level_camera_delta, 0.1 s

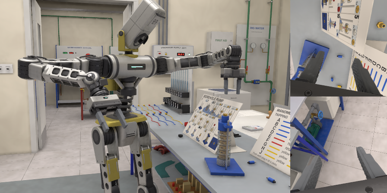R -101 219 863, 47 69 -55, -77 0 -64, 65. L 449 151 1318, 0 100 -4, 100 0 9, 53. Base. Camera 476, 0 13 99, 100 -1 0

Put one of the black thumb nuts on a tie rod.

R500500500 L515504555508503501500 B500500500
